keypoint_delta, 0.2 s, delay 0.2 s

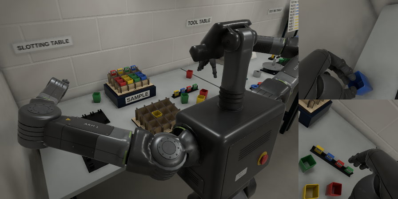R 319 430 974, 0 100 0, -54 0 84, 96, tips 15 -12 123, 21 106 124, 4 106 125, -13 107 122, -28 104 102. L -476 550 686, 0 100 1, 100 0 -7, 9, tips 15 -34 124, 23 -59 126, 6 -59 126, -10 -40 66, -22 -39 60. Base. Camera 634, -1 53 85, 100 1 0

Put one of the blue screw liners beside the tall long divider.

R500500500500500500500500500 L510520501504501498495501499t500500500r500499500l500500500 B500500500
